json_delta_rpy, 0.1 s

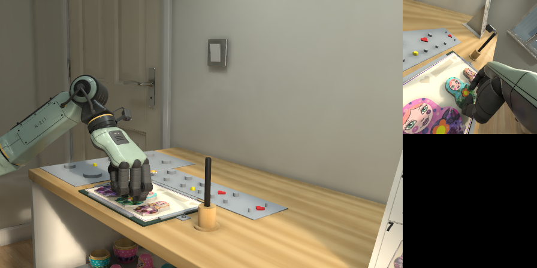R 334 -492 815, 0 0 -100, -25 -97 0, 8, tips 22 37 129, 24 76 131, 8 53 89, -13 48 80. Camera -414 -1090 1140, 86 48 -18, 49 -87 3

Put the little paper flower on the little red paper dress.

{"arm": {"position": {"x": -0.1, "y": -0.1, "z": 3.0}}}
